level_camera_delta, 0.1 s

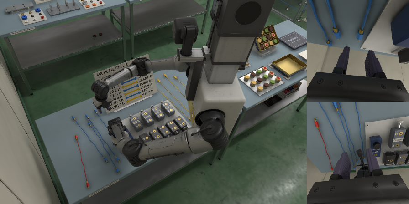R -244 1191 968, 0 100 1, 82 0 57, 38. L -114 1360 793, 30 85 -44, 83 0 56, 37. Base. Camera 1422, 3 76 65, 100 -4 0

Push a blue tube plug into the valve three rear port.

L499503500 B500500500
